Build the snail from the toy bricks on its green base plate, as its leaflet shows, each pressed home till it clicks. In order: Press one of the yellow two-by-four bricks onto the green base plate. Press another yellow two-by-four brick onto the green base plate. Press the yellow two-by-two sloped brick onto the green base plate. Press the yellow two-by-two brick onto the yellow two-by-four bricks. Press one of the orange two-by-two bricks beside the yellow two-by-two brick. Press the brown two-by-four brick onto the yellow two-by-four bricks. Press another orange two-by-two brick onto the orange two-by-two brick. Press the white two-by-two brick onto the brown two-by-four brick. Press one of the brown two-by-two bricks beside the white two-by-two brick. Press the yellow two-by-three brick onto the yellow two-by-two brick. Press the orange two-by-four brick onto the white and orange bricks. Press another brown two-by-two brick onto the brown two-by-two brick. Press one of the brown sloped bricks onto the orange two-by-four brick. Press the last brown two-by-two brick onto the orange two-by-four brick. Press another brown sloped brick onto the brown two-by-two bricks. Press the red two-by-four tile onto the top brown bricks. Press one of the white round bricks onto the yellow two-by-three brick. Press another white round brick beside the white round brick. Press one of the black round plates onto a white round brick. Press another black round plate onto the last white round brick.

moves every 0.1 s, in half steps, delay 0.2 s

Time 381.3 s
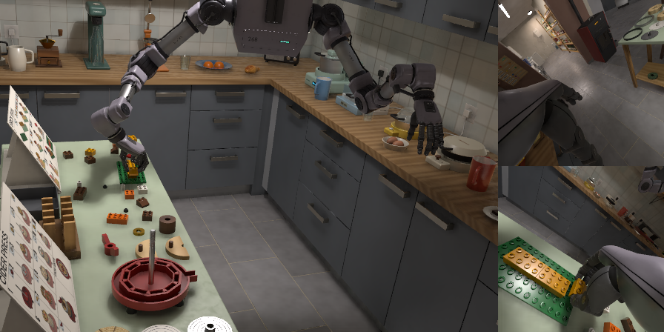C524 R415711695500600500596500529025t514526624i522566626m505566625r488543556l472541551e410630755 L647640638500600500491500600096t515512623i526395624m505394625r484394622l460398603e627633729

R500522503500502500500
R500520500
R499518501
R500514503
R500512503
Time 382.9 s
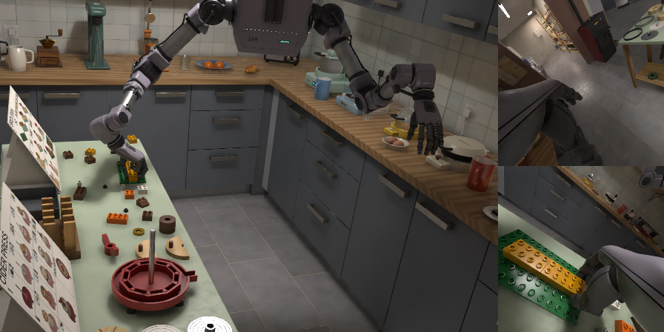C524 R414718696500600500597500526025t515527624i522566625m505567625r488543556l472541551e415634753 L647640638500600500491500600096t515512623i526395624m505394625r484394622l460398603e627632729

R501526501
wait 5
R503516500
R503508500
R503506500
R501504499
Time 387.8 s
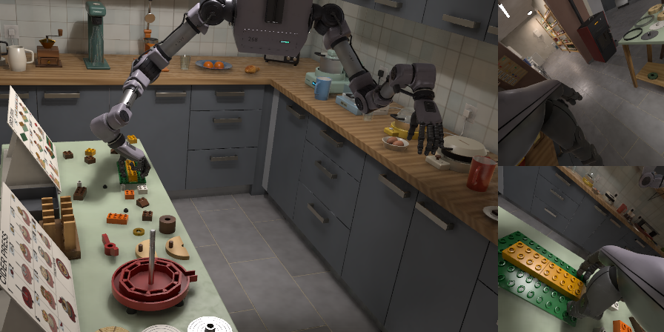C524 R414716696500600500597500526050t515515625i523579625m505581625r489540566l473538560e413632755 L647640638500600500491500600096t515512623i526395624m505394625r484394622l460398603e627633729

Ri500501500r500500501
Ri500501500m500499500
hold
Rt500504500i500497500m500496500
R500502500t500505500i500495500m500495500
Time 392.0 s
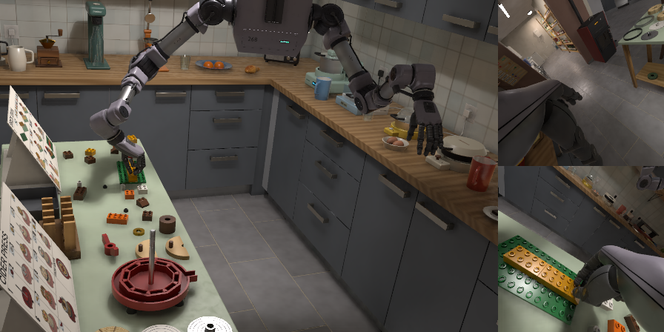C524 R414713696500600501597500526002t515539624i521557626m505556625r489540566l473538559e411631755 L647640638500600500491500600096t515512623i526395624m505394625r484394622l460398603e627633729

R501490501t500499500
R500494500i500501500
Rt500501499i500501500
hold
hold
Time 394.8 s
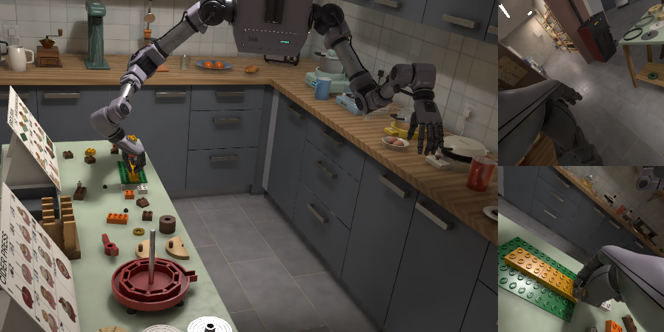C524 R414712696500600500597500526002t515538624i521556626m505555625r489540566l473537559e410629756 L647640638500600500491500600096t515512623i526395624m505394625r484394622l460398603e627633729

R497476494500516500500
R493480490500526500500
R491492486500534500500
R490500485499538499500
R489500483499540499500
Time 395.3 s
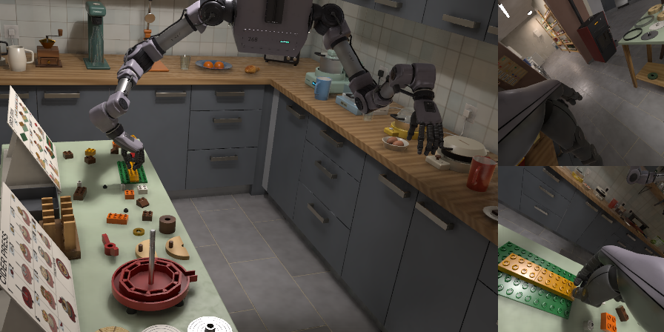C524 R413708694499600500599501513003t515538624i521556626m505555625r489540566l473537559e406625758 L647640638500600500491500600096t515512623i526395624m505394625r484394622l460398603e627633729

R487500482500540500500
R487498482500540500500
R489500483500538500500
R489500483499538501500
R491500483497538500500
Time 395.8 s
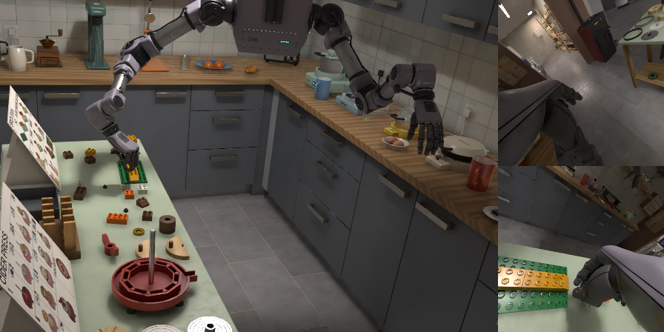C524 R410708690500600501597500477003t515538624i521556626m505555625r489540566l473537559e402620760 L647640638500600500491500600096t515512623i526395624m505394625r484394622l460398603e627633729

R493500485499536499500
R493500490500524500500
hold
hold
hold
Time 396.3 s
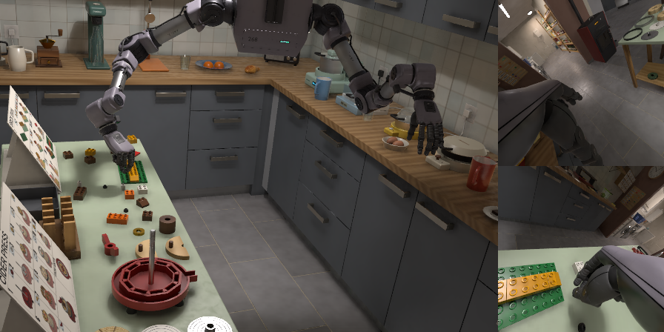C524 R408708686500600501587501451003t515538624i521556626m505555625r489540566l473537559e400617762 L647640638500600500491500600096t515512623i526395624m505394625r484394622l460398603e627633729

B500500499
B499501492
B498503479
B497505464
B496507450
B495509440
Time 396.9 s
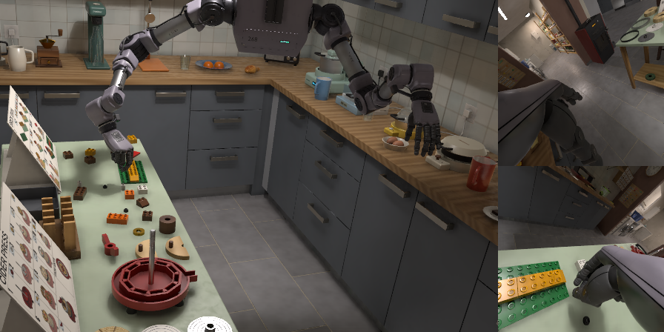C524 R405708691499600500585501447003t515538624i521556626m505555625r489540566l473537559e400617766 L642640634500600500494500600096t515512623i526395624m505394625r484394622l460398603e627633727

B495511431
B495511426
B494511423
B494511427
B495511431
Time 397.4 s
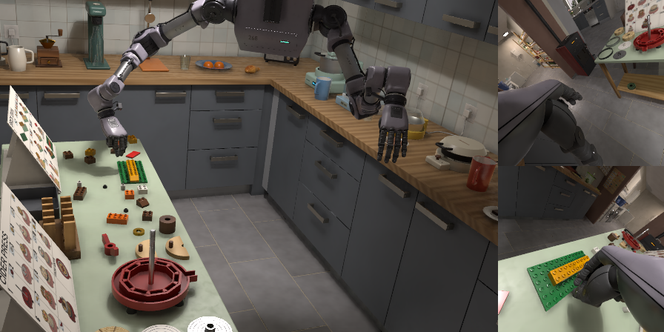C524 R394708725500600500570500429003t515538624i521556626m505555625r489540566l473537559e406617797 L611640613500600500518500598096t515512623i526395624m505394625r484394622l460398603e618633708

B496509439
B496507451
B497505463
B498503478
hold
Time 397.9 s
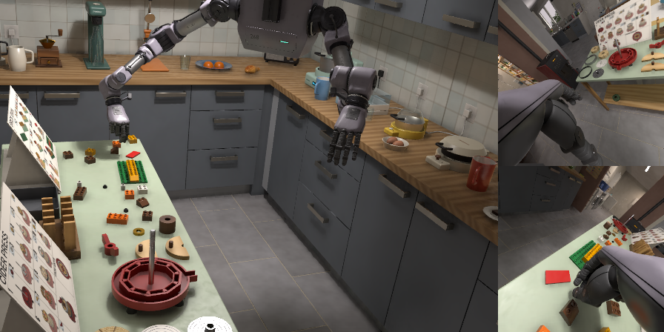C524 R391708759500600500553500415003t515538624i521556626m505555625r489540566l473537559e419616828 L578640602500600500539500592096t515512623i526395624m505394625r484394622l460398603e605633692

hold
hold
hold
hold
R493496496500516500500t500498500i500502500m500503500
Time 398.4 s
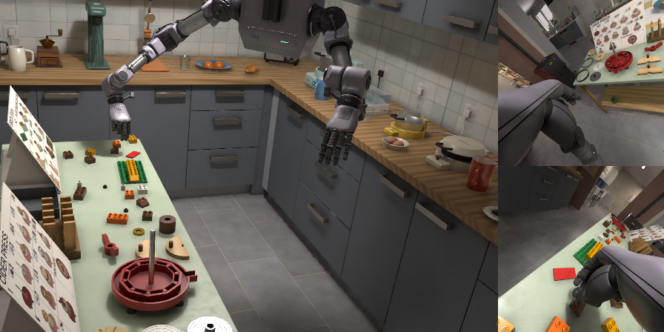C524 R391708762500600500551501414003t515538624i521556626m505555625r489540566l473537559e422617832 L574640601500600500542500591096t515512623i526395624m505394625r484394622l460398603e602633690

R487492493500530500500t500494500i501506500m500506500
R483494494500538500500t500491500i501509500m500509500
R482496491500538500500t500489500i501511500m500511500
R482498491500538500500t500488500i501511500m500511500
R482500491500538502500t500488500i501511500m500511500
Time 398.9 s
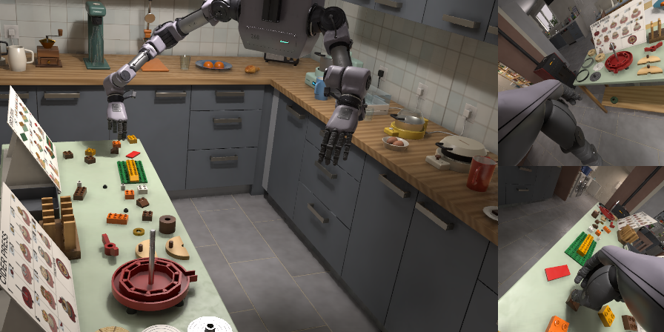C524 R388707761500600501531501405016t515532624i522563625m505562625r489540566l473537559e421614834 L574640601500600500542500591096t515512623i526395624m505394625r484394622l460398603e602633690

R484502492500540502500t500489500i501511500m500511500
R484502492500540502500m500507500
R484500492500538500500
R482500491498538500500i500501500
R482502491498538501500
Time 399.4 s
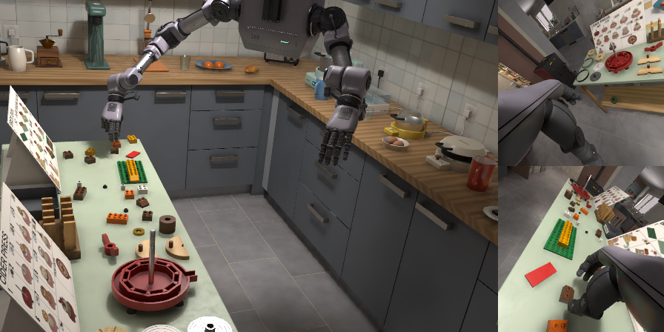C524 R384707759500600501497501400046t515516625i523578625m505578625r489540566l473537559e424614837 L574640601500600500542500591096t515512623i526395624m505394625r484394622l460398603e602633690

R484502492500538502500
R484500490500538502500
R482500489500540502500
R482500491500538502500
R484502492500538500500
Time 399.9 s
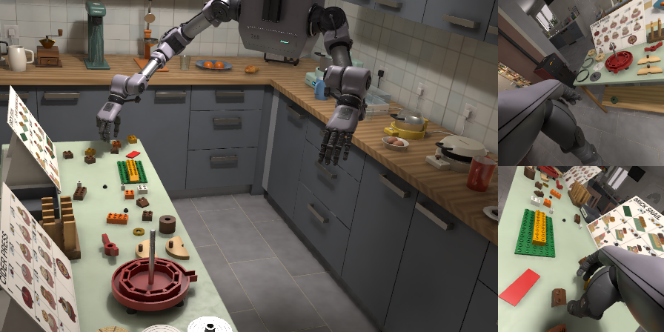C524 R379706756500600500464500407048t515516624i523578625m505578625r489540566l473537559e429621838 L574640601500600500542500591096t515512623i526395624m505394625r484394622l460398603e602633690

R484500492500538500500
R484502490500540500500
R482502491500540502500
R482500489500538502500
R482498491500538500500
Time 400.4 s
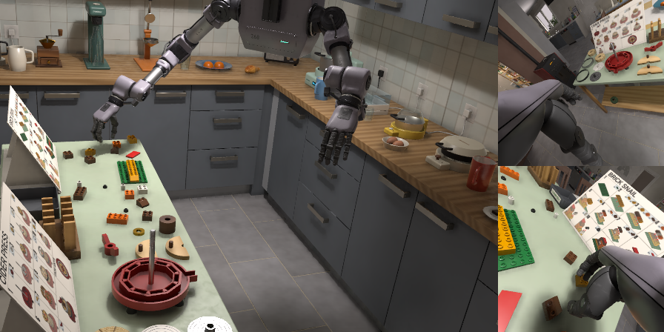C524 R375707754500600500434500425048t515516624i523578625m505578625r489540566l473537559e435629835 L574640601500600500542500591096t515512623i526395624m505394625r484394622l460398603e602633690

R482500491502538500500
R482500491501538502500
R484500490500538502500
R484500492500538500500
R482500491500538500500
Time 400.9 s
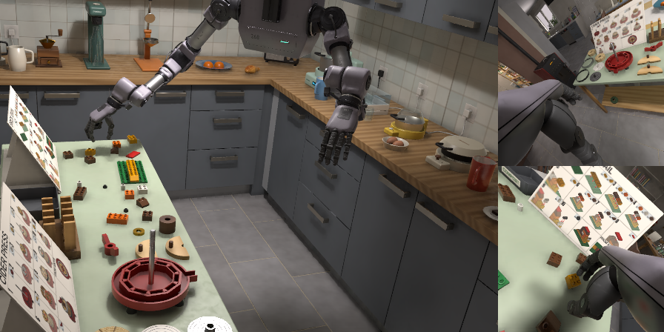C524 R370706752500600500412500452048t515516624i523578625m505578625r489540566l473537559e439636827 L574640601500600500542500591096t515512623i526395624m505394625r484394622l460398603e602633690

R482500491500538500500
R482500491502538500500
R482500491502538500500
R482500491502538500500
R482500491500538502500
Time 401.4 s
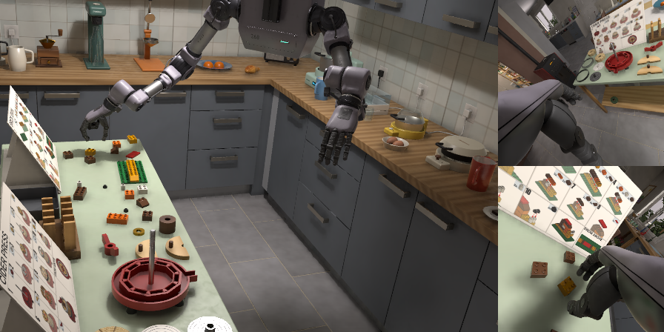C524 R365706749500600500401500485048t515516624i523578625m505578625r489540566l473537559e441642817 L574640601500600500542500591096t515512623i526395624m505394625r484394622l460398603e602633690

R484502490500538502500
R485506492502532500500
R489510493502526500500
R492508498500514500500
R498506500500506500500
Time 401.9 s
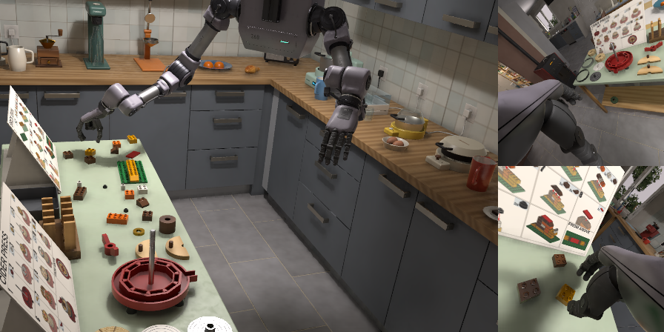C524 R360707747500600500402500517048t515516624i523578625m505578625r489540566l473537559e442645803 L574640601500600500542500591096t515512623i526395624m505394625r484394622l460398603e602633690

hold
hold
hold
hold
R502524499500498500500t500502500i500499500m500499500
R503546497t500508499i500496499m500496499r500500499l500501499
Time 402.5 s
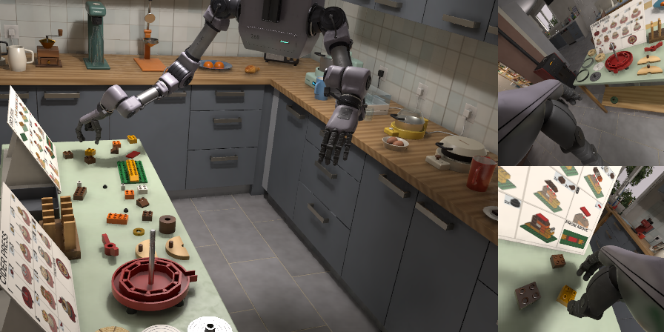C524 R360708747500600500402500522048t515516624i523578625m505578625r489540566l473537559e442646799 L574640601500600500542500591096t515512623i526395624m505394625r484394622l460398603e602633690

R505554497t500502500i500498500m500499500r500500501l500501500
R500544498t500505500i500497500m500497500r500500499
R500528502t500497500i500500501m500501500r500500501l500500501
R500512500
Rt500497500i500501500m500501500
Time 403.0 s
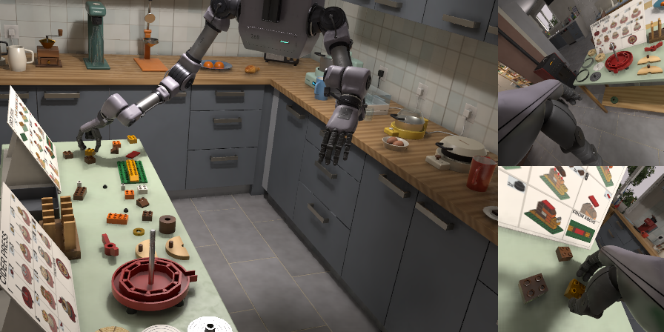C524 R360718747500600500402500521041t515520624i523576625m505576625r489540566l473538559e444647794 L574640601500600500542500591096t515512623i526395624m505394625r484394622l460398603e602633690

R500500500
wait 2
R500502500t500504500i500496500m500497500
Rt500505500i500495500m500495500
Rt500505500i500495500
Rt500504500i500495500m500495500
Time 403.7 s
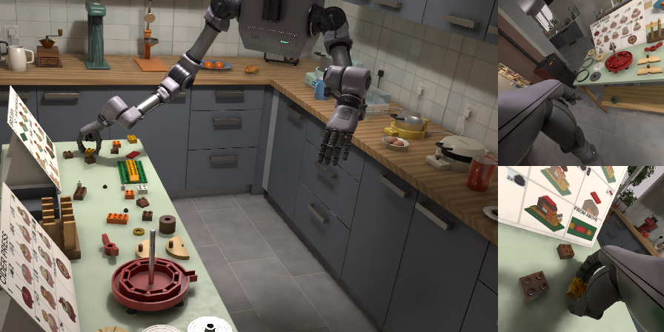C524 R360720747500600500402500521043t515518624i523576625m505576625r489540566l473538560e444647793 L574640601500600500542500591096t515512623i526395624m505394625r484394622l460398603e602633690

Rt500504500i500495500m500495500
Rt500504500i500495500m500495500
Rt500501500i499495500m500495500
Rt501507499i500496499m500497499r500500499
R500498500t502523493i499489497m500491496r500500497l500500498
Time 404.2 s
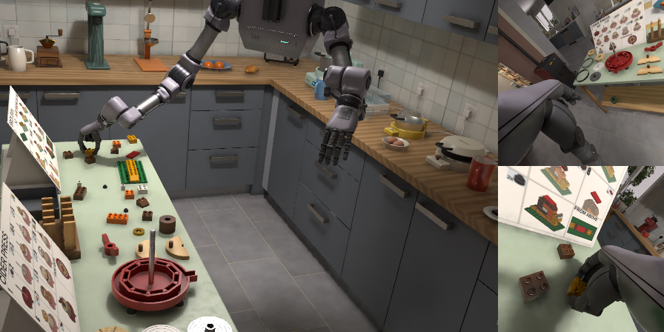C524 R360720747500600500402500521029t515524625i522568626m505568625r489540566l473538560e444647793 L574640601500600500542500591096t515512623i526395624m505394625r484394622l460398603e602633690

R500478498500496500500t504538485i499483494m500485493
R507454496500492500500t505541482i498480493m500482492r500500497l500500497
R528442487500484500500t505540482i498478492m500480492r500500497
R553448479500478500500m500480491r500500497l500500498
R574468467500474498500r500500497l500500498
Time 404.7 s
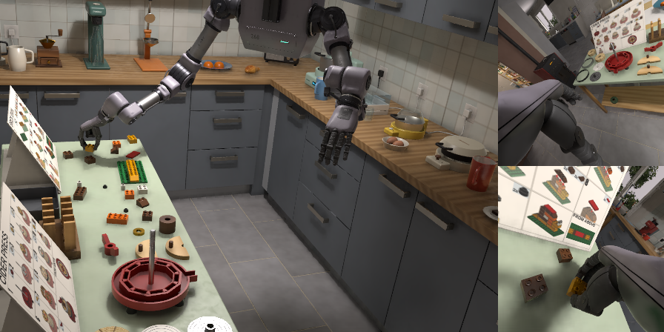C524 R361713746499600500402499517025t515526624i522567625m505567625r489540563l473538557e444647797 L574640601500600500542500591096t515512623i526395624m505394625r484394622l460398603e602633690

R585488460500474498500r500500497l500500498
R588498454500474498500
R590502455500474500500r500501497l500501498
R590502457500474500500
R589502461498474500500
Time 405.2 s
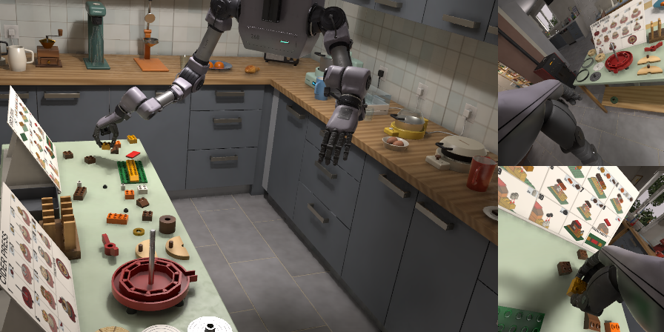C524 R382707736500600501400500495025t514527624i522567625m505567625r489540559l473538554e454651804 L574640601500600500542500591096t515512623i526395624m505394625r484394622l460398603e602633690

R584500462499474498500r500501499l500501498
R572502467500478498500
R555504473500484500500
R536510482500490500500r500501499l500501499
R518512492500494500500
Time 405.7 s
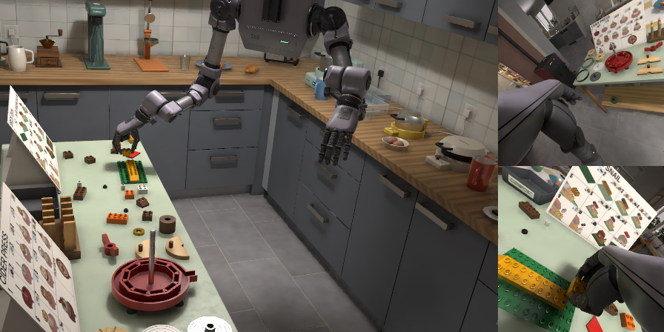C524 R403708726500600501404500473025t514527624i522567625m505567625r488542556l472539552e471655802 L574640601500600500542500591096t515512623i526395624m505394625r484394622l460398603e602633690

R505510497
R500508500499500498500
hold
R500502500
hold
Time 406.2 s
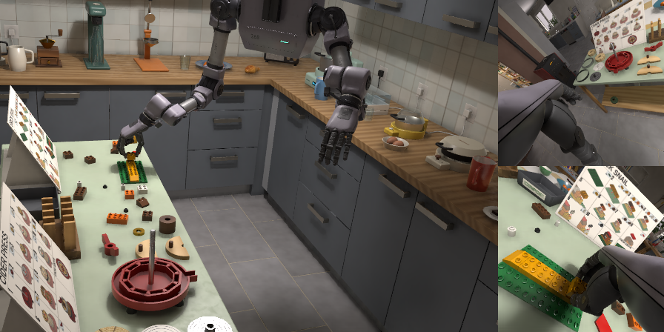C524 R406710725500600500405500470025t514527624i522567625m505567625r488543556l472540551e475656800 L574640601500600500542500591096t515512623i526395624m505394625r484394622l460398603e602633690

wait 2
R500504498
R501510496500502500500
R501512496
R500510498
R500506500
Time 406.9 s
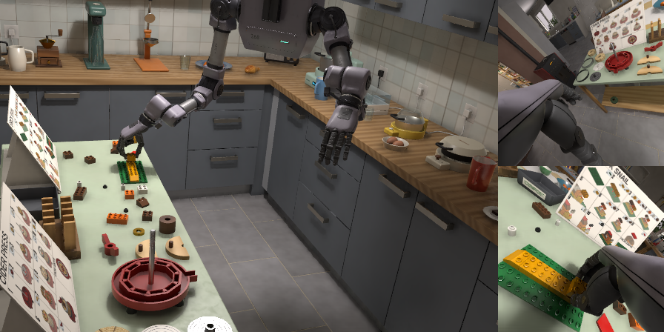C524 R406711724500600500404500470025t514527624i522567625m505567625r488543556l472540551e475656800 L574640601500600500542500591096t515512623i526395624m505394625r484394622l460398603e602633690

R500504500
hold
hold
R502504500
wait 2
R500512500t507540482
R500518500
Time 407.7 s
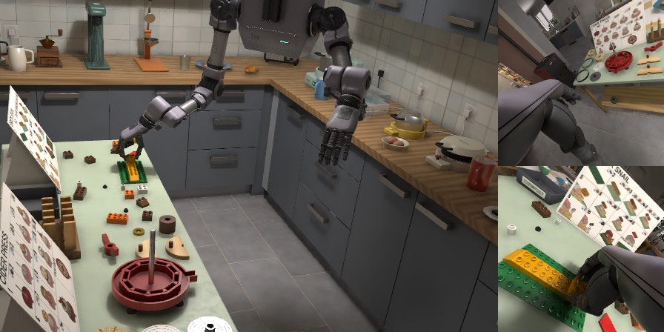C524 R406712724500600500404500471025t514526624i522566625m505567625r488543556l472540551e475656799 L574640601500600500542500591096t515512623i526395624m505394625r484394622l460398603e602633690

R500522500
R502528500t505541481m500481492
hold
R505526503
hold
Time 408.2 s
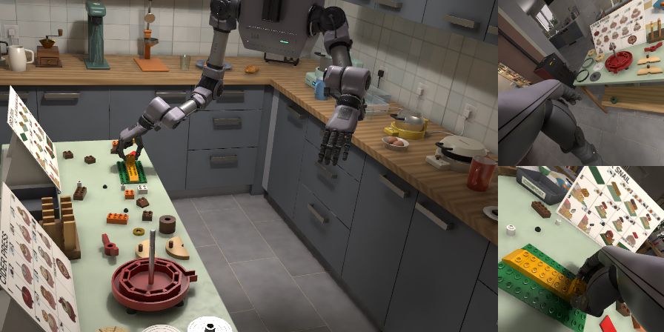C524 R405713723499600499404499471025t513524624i522564624m505564624r488543556l472540551e475656799 L574640601500600500542500591096t515512623i526395624m505394625r484394622l460398603e602632690

R507524506
R507516506
R507510506
R505508505
hold
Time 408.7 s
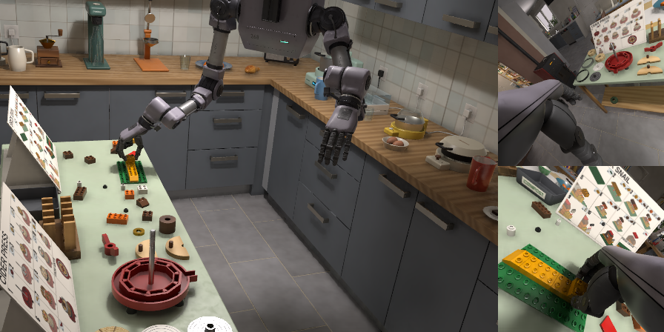C524 R405713723500600500404500471025t512525624i522564625m505565624r488543556l472540551e475656799 L574640601500600500542500591096t515512623i526395624m505394625r484394622l460398603e602633690

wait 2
R505514505
R507520506
R507526506
R506530508
R506530508
hold
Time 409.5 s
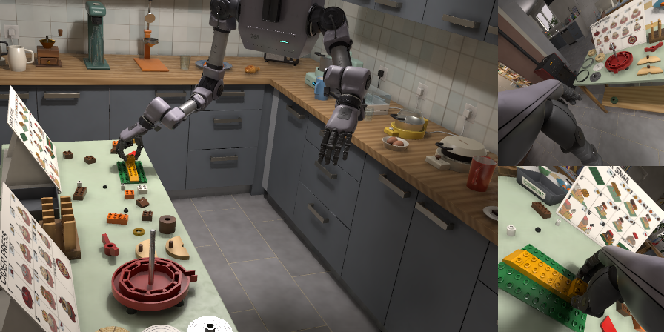C524 R405713723499600499404499471025t512524624i522564625m505565624r488543556l472540551e475656799 L574640601500600500542500591096t515512623i526395624m505394625r484394622l460398603e602632690

R508530508
R508528508
R508518508
R508508508
R506508508
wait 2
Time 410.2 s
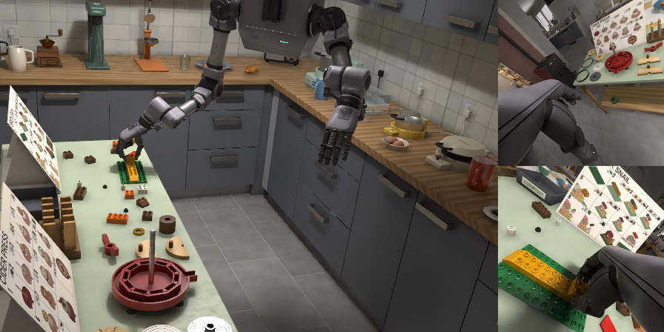C524 R406713724500600499404500471025t512525624i522564625m505565624r488543556l472540551e475656799 L574640601500600500542500591096t515512623i526395624m505394625r484394622l460398603e602633690

hold
R505504505
R505498505
R503494503
R500490500
hold
R500496500
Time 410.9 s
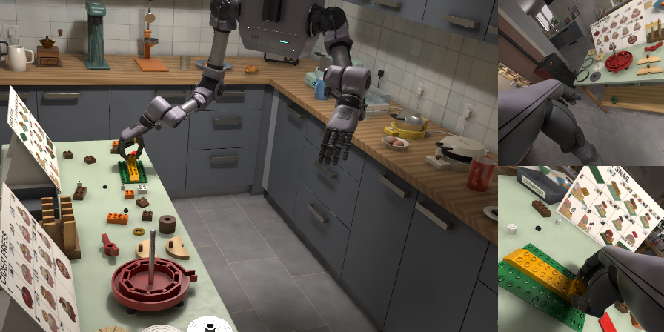C524 R406712724500600500404500471025t512525624i522564625m505565624r488543556l472540551e475656800 L574640601500600500542500591096t515512623i526395624m505394625r484394622l460398603e602633690

hold
hold
hold
R500504500500508500500
R498508500500512502500
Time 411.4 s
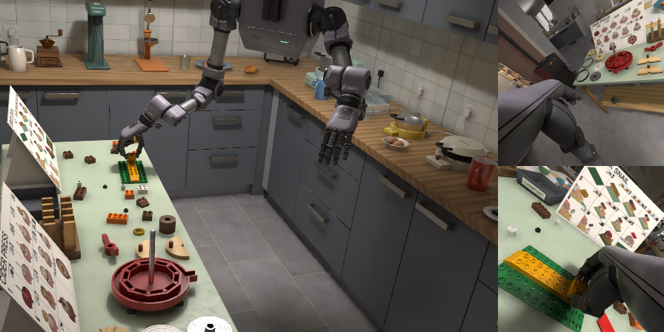C524 R406711724500600500404500471025t512525624i522564625m505565624r488543556l472540551e475656800 L574640601500600500542500591096t515512623i526395624m505394625r484394622l460398603e602633690

R498510500500508502500
R498510501
hold
R500504500
R500504500
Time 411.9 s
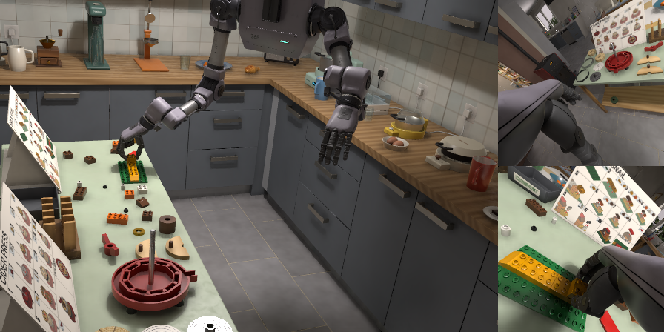C524 R406713724500600500403499476025t512525624i522564625m505565624r488543556l472540551e476656798 L574640601500600500542500591096t515512623i526395624m505394625r484394622l460398603e602633690

hold
hold
R500512500
R502518500
R502520500
R502522500
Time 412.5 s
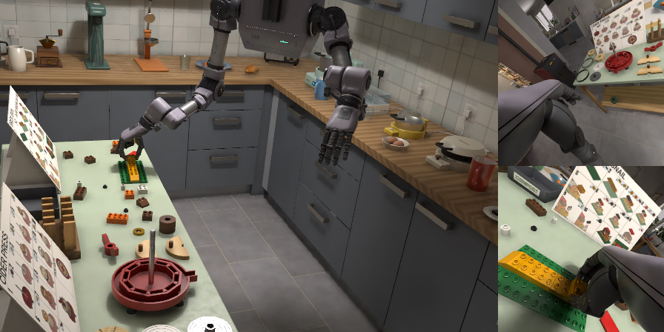C524 R406713724499600500403499476025t512525624i522564625m505565624r488543556l472540551e476656798 L574640601500600500542500591096t515512623i526395624m505394625r484394622l460398603e602633690

hold
hold
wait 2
R503512503
R505506503
R503504503
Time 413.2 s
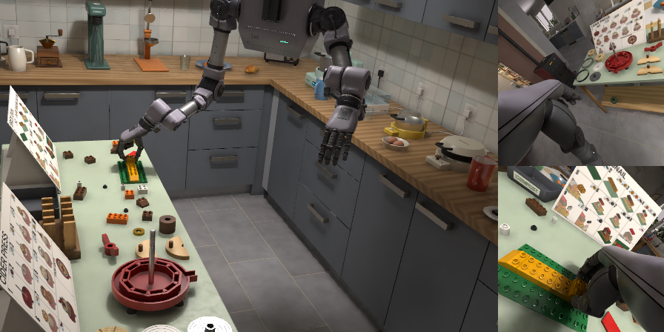C524 R405714724499600500403499476025t512524624i522564624m505565624r488543556l472540551e476656798 L574640601500600500542500591096t515512623i526395624m505394625r484394622l460398603e602633690

R504504501
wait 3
R503504503t503522494i499490497m500490497
R503502503t499500500i500499500m500499500
Rt500499500i500501500m500501500
hold
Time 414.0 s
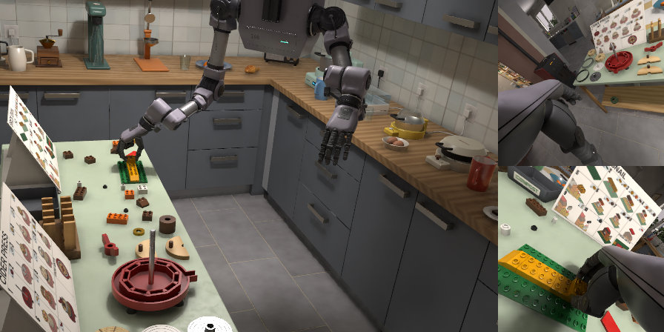C524 R406714724499600500403499476026t512524624i522564625m505566625r488543556l472540551e476656798 L574640601500600500542500591096t515512623i526395624m505394625r484394622l460398603e602633690

Rt500501500i500501500m500501500
Rt500500499i500501500m500501500
Rt500496500i500505500m500505500r500500501
Rt502493500i501510500m500510500r500498505l500499504
Rt503492500i501512500m500512500r500499505l501497505
Rt502495500i501508500m500507500r500499505l501498506
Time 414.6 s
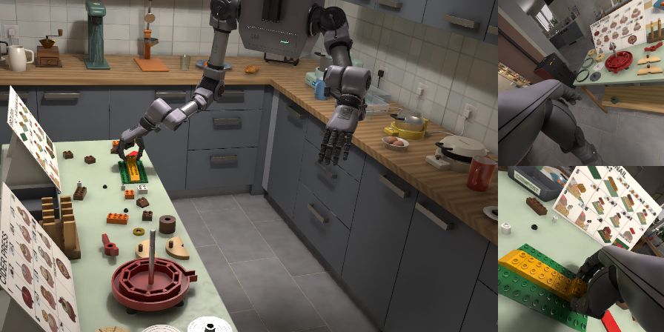C524 R406714724499600500403499476034t512520624i522569625m505570625r488542556l472540551e476656798 L574640601500600500542500591096t515512623i526395624m505394625r484394622l460398603e602633690

Rt501499500m500502500r500499506l500499504
R497484503l500500503
R494462509r500499504l500500502
R481460534500498500500
R467474566500494498500t501500500l500500501
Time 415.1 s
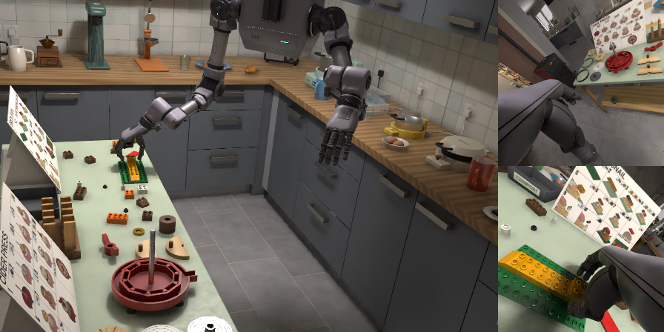C524 R406712725499600500403499476049t514515624i523579625m505579625r489540565l473538558e476656798 L574640601500600500542500591096t515512623i526395624m505394625r484394622l460398603e602633690

R455490588502492499500
R450494588500492500500
R451498585500494500500
R453502587500494500500
R455502586500494500500
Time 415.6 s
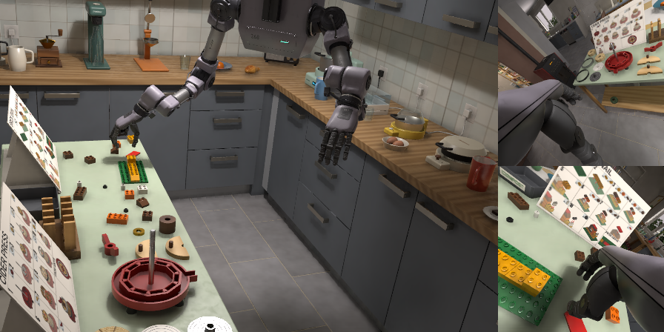C524 R396707743500600500404500471048t515515624i523579625m505578625r489540566l473538559e464651818 L574640601500600500542500591096t515512623i526395624m505394625r484394622l460398603e602633690

R460502585500492500500
R460502583500492500500
R462502577500494500500
R468506560500496500500
R474510543
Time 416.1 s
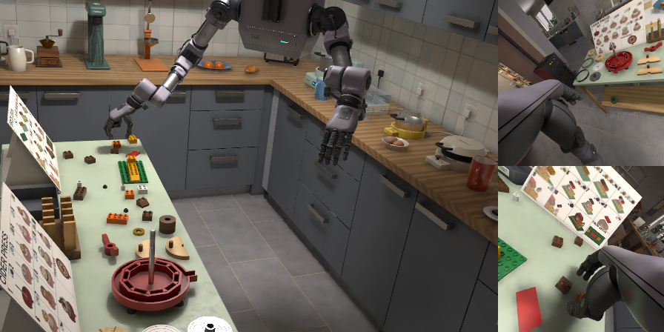C524 R385707765500600500406500465048t515515624i523579625m505578625r489540566l473538559e448634840 L574640601500600500542500591096t515512623i526395624m505394625r484394622l460398603e602633690

R488510522
R496506509
hold
hold
hold
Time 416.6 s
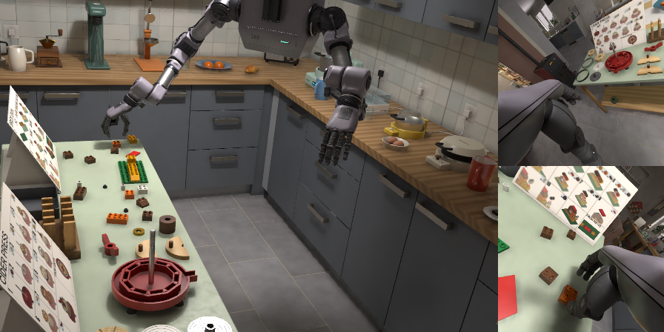C524 R381709773500600500407500464048t515515624i523579625m505578625r489540566l473538559e442625846 L574640601500600500542500591096t515512623i526395624m505394625r484394622l460398603e602633690

R500520502500498500500t500502500i500498500m500498500
R499540504t500505500
R501546502t501516498i499493499m500493499r500501498l500500498
R502540500t500501500i500500501m500500501r500501500l500499500
R500526500i500500501m500500501r500500501
R500514500l500500501
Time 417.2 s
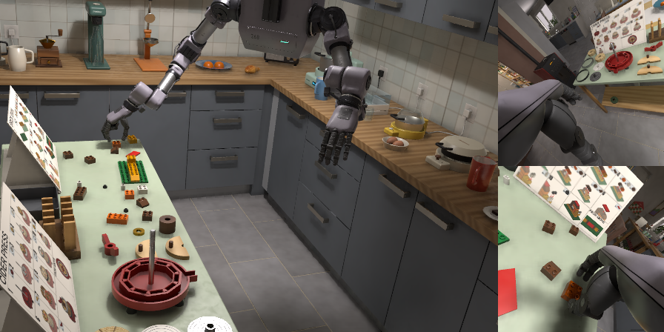C524 R381715773500600500407500463040t515520624i523576625m505576625r489540566l473538559e446631843 L574640601500600500542500591096t515512623i526395624m505394625r484394622l460398603e602633690

R500504500
hold
Ri500500499
hold
Rt500501501i500496500m500498500
